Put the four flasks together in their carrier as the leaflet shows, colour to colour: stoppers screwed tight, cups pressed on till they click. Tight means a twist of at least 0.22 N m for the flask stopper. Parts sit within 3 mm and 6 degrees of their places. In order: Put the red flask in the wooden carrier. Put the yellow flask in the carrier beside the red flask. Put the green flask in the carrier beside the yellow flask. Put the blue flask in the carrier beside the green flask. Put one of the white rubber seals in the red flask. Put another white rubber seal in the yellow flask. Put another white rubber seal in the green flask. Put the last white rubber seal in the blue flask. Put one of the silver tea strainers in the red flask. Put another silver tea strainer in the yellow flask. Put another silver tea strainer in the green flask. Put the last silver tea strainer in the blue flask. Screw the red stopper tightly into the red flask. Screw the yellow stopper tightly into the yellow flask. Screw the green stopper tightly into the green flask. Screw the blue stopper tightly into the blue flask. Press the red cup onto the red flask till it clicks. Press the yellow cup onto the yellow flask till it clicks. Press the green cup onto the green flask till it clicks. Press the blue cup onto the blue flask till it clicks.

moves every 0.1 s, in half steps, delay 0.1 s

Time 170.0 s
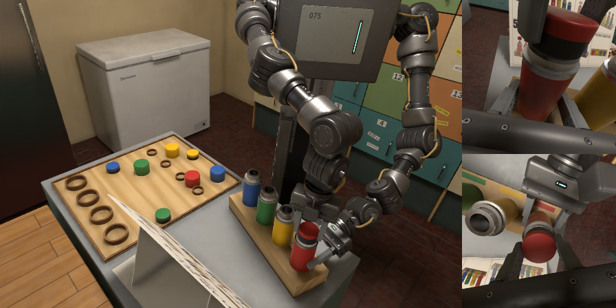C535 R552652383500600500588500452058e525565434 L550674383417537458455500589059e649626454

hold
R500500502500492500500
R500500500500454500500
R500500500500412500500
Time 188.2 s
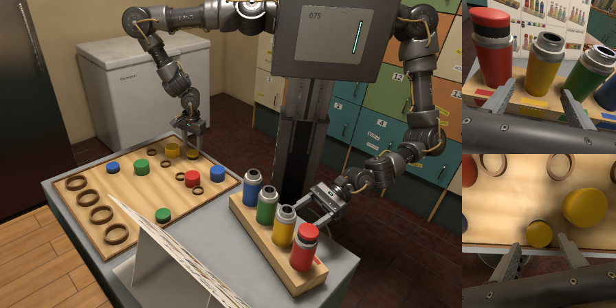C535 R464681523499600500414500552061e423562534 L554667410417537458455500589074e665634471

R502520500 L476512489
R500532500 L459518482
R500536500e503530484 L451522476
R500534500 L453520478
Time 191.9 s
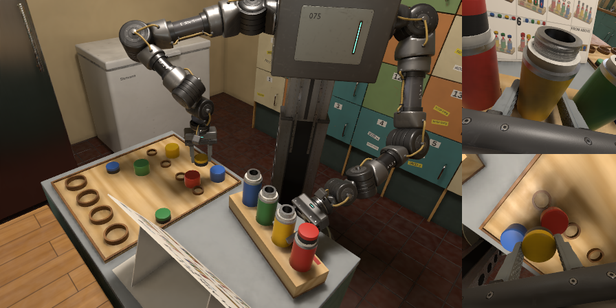C535 R479667478500600500404500472050e429570498 L540674403417537458455500589058e649634466

R550444406500428500500e541472394
R554442408500428500500e547456392
R558442409500426500500e555442392
R560444409500426500500e560438397
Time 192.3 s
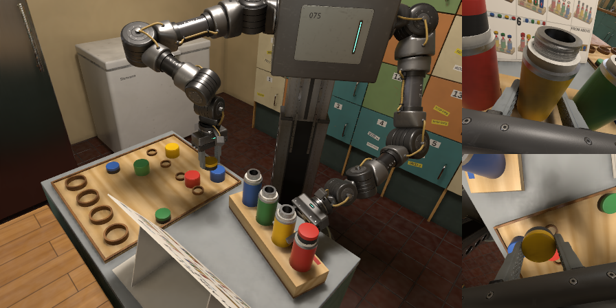C535 R488656460500600500428500430050e438562477 L540674403417537458455500589058e648634466

R562446411500426500500e568432403
R566452411500428500500e572440411
R570458411500428500500
R576466411500430500500
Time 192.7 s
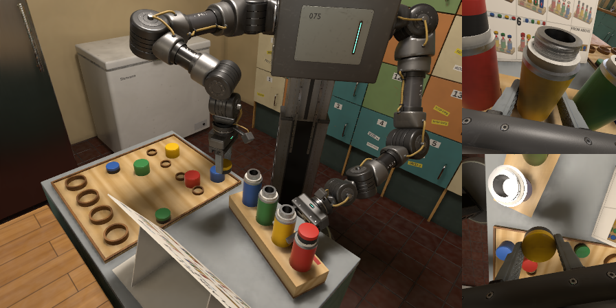C535 R501647442500600500471500404050e452551459 L540674403417537458455500589058e648634466

R580474412498432500500
R584480414498434500500
R589488418500436500500
R591494418500440500500
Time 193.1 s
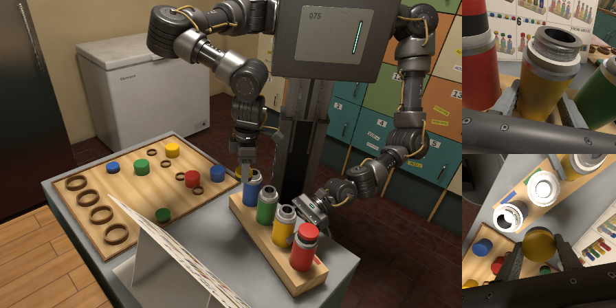C535 R516642425500600500516500401050e469548446 L540674403417537458455500589058e648634466

R591502420498444498500
R589508424498448498500
R577514437498456500500
R566520447498466500500
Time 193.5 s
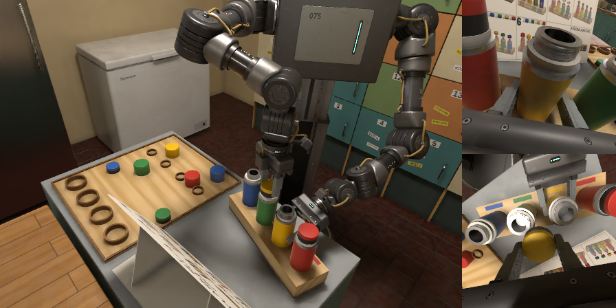C535 R534642410500600500551500414050e488548438 L540674403417537458455500589058e648634466

R543524466500478500500
R525524479
R510514492498496500500
R502506498
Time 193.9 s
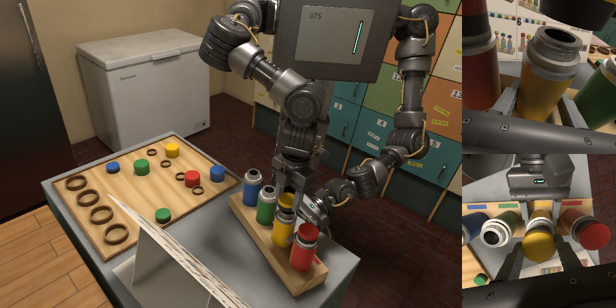C535 R542647404500600501562500421050e497551435 L540674403417537458455500589058e649634466

hold
hold
hold
R500506500
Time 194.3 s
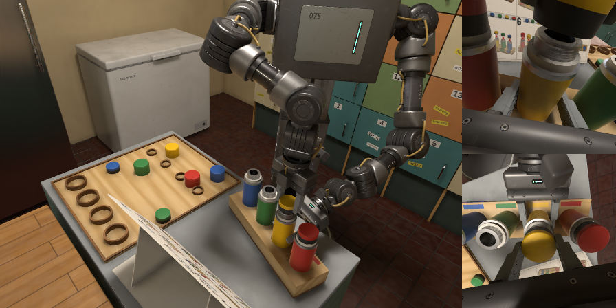C535 R542647404500600500562500422050e497551435 L540674403417537458455500589058e649634466

R500514500
R500518500502500500500
R500518500
hold
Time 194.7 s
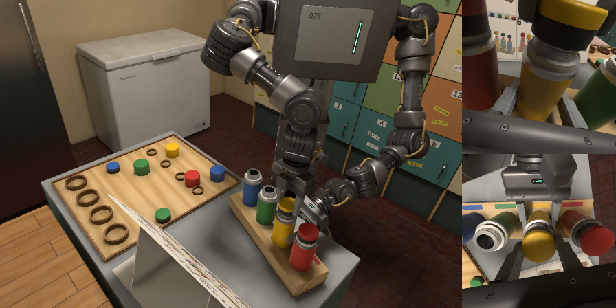C535 R542650404500600501562500422050e498553435 L540674403417537458455500589058e649634466

R500504500498508500500
R500502500498546500500
R500502500500590500500
R500502500500618500500
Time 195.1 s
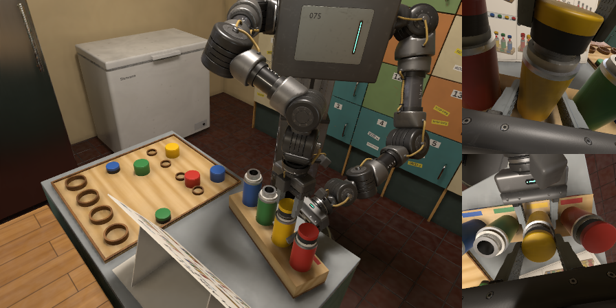C535 R542650404500600500539501408050e497555435 L540674403417537458455500589058e649634466

R500502500500624500500e496508502
R500502500498624500500
R500502500500624500500e500494500
R500502500500624500500
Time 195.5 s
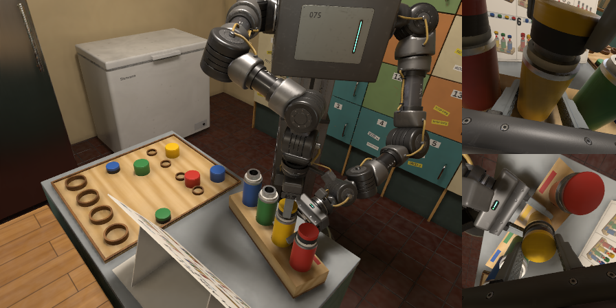C535 R542650404500600500458500409050e496557435 L540674403417537458455500589058e648633466

R500502500500624500500e502494498
R500502500500624502500
R500502500500624502500e504498500
R500502500500624502500e500504502
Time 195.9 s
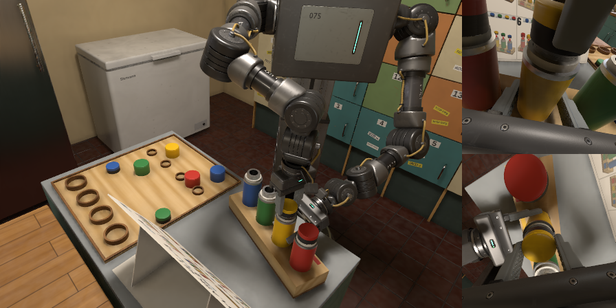C535 R542650404500600500405500469050e496557435 L540674403417537458455500589058e648634466

R500502500500624500500e500498500
R500502500500622500500e502498498
R500502500500622502500e504502500
R500502500500624502500e504502500
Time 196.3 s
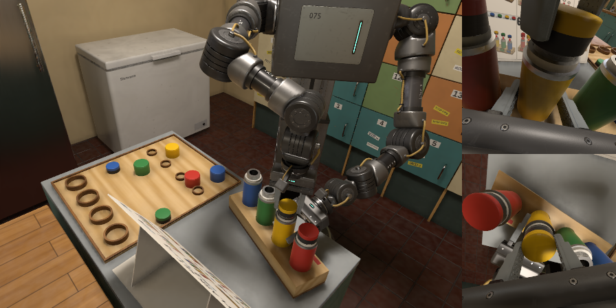C535 R542650404500600500413500549050e496557435 L540674403417537458455500589058e649634466

R500502500500624500500e500504500
R500502500502624500500e506494498
R500502500502624500500
R500502500502622500500e504502498
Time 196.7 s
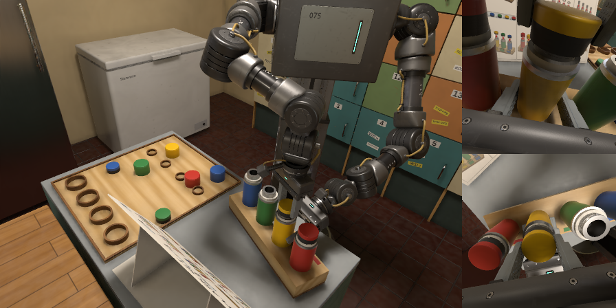C535 R542651404500600500478500597050e497557435 L540674403417537458455500589058e648634466

R500502500500624500500e502506498
R500502500502624500500e502500500
R500502500502624500500e502502500
R500502500502622500500e502500500
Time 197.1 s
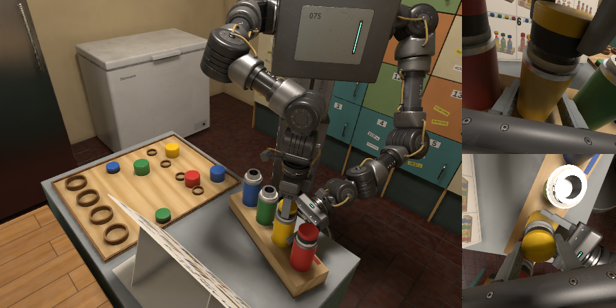C535 R542651404500600500557500582050e497557435 L540674403417537458455500589058e649634466

R500502500500622500500e500504500
R500502500500624500500e502498500
R500502500500616498500
R500502500500576498500
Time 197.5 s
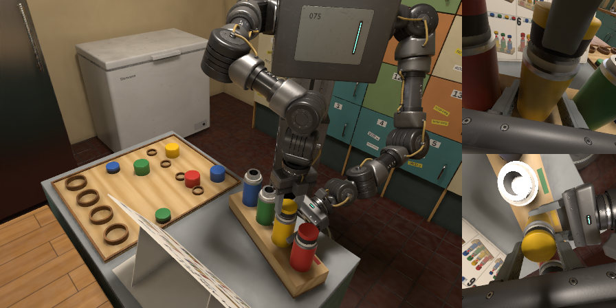C535 R542651404500600500599500515050e497557435 L540674403417537458455500589058e648633466

R500502500500534498500
hold
hold
R500502500500498500514
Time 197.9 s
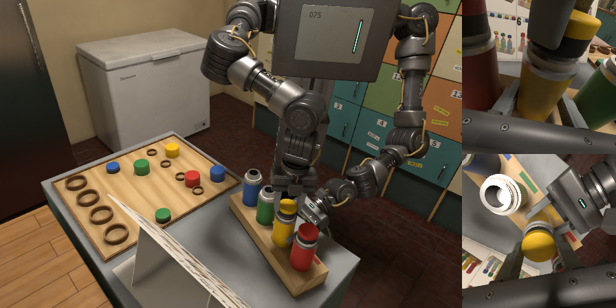C535 R542651404500600500600500500050e496558436 L540674403417537458455500589058e648633466

R500502500500498500511
hold
hold
R500500500500492498500
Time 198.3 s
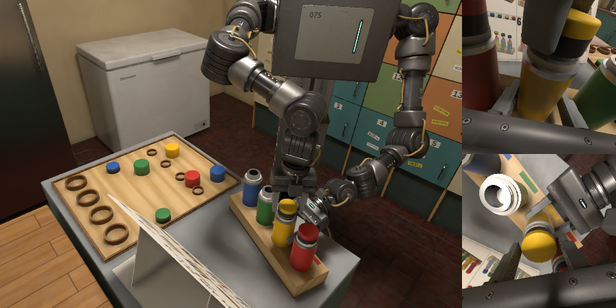C535 R542651404500600500600500500061e497558436 L540674403417537458455500589058e648633466

R502498500500456498500
R500498500500412500500e506474498
R500498500500386500500
R500500500500380500500
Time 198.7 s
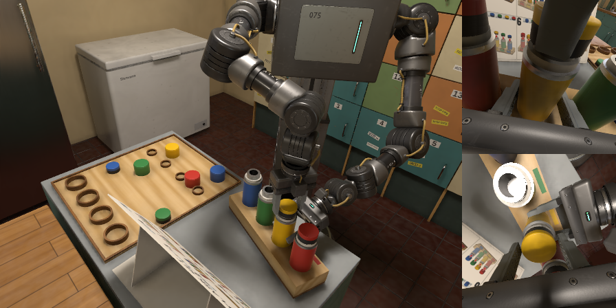C535 R542651404500600500589500546061e497555435 L540674403417537458455500589058e649634466

R500500500500380500500
R500500502500380500500e514468495
R500498500500380500500
R500498500500380500500
